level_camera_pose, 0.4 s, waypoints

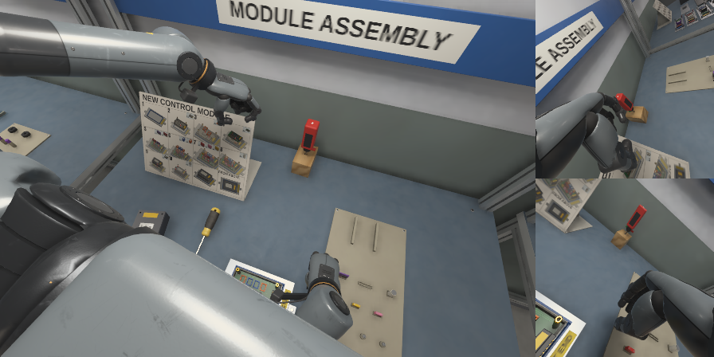R 119 658 140, 0 100 1, 35 -1 94, 17, tips 16 30 124, 25 63 125, 6 63 125, -13 40 66. L -76 426 471, 0 100 0, -93 0 -36, 16, tips 18 -24 108, 26 -69 109, 6 -44 75, -13 -40 67. Base. Head 29 56. Camera 1619, 0 83 56, 100 0 0
R530664285500600501535499594017t500500500i500500500m500500500r500500500 L481607368500600500407500464016t500500500i500500500m500500500r500500500 B500500500 E500500

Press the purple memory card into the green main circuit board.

R553670289500600500535500594017 Li500501500 E499500
